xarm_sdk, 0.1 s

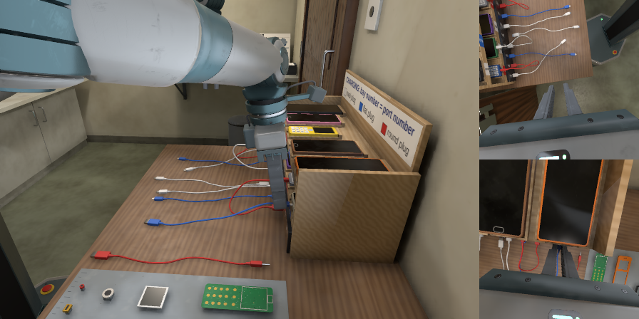R 685 -269 92, 16 -4 -99, -26 -97 0, 11. L 605 228 209, -5 -20 -98, -96 26 0, 24. Camera 524 -717 416, 16 88 -45, 98 -18 0
right.set_servo_cartesian([685.2, -269.4, 92.0, -179.9, -9.7, -14.8])
right.set_gripper_position(73)
left.set_servo_cartesian([604.6, 228.3, 209.1, -180.0, -12.0, -105.2])
left.set_gripper_position(159)

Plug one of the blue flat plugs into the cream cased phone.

right.set_servo_cartesian([687.4, -269.6, 92.0, -179.9, -9.9, -14.9])
right.set_gripper_position(0)
left.set_servo_cartesian([604.8, 228.2, 209.1, -180.0, -12.0, -105.2])
